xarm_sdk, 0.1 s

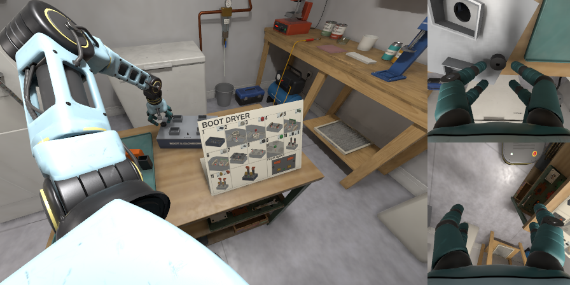R 382 -260 314, 0 0 -100, 0 100 0, 112, tips 19 -66 131, 19 66 131, -19 66 131, -19 -66 131. L 380 642 108, 12 23 -97, -88 47 0, 39, tips 19 27 131, 19 -28 131, -19 -27 131, -19 27 131. Base. Head 42 48. Camera 111 54 601, 49 45 -75, 67 -74 0
right.set_servo_cartesian([381.6, -259.7, 313.8, 180.0, 0.0, 179.9])
right.set_gripper_position(850)
right.move_thumb(18.6, -65.8, 131.2)
right.move_index(18.6, 65.7, 131.2)
right.move_middle(-18.6, 65.7, 131.2)
right.move_ring(-18.6, -65.7, 131.2)
left.set_servo_cartesian([380.4, 642.4, 107.9, 180.0, 14.8, -118.0])
left.set_gripper_position(294)
left.move_thumb(18.9, 27.2, 131.1)
left.move_index(18.6, -27.7, 130.6)
left.move_middle(-18.6, -27.1, 130.9)
left.move_ring(-18.6, 26.8, 131.0)
base.move(0.0, 0.0, 0.0)
head.move(42.1, 48.1)

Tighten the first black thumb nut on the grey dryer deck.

right.set_servo_cartesian([381.7, -259.5, 313.7, 179.9, -0.1, 179.9])
left.set_servo_cartesian([377.3, 643.2, 102.4, 179.9, 14.8, -105.0])
left.set_gripper_position(295)
left.move_thumb(18.9, 27.8, 131.0)
left.move_index(18.6, -27.4, 130.5)
left.move_middle(-18.6, -27.0, 130.9)
left.move_ring(-18.6, 27.1, 131.1)
base.move(-0.1, 0.0, 0.0)
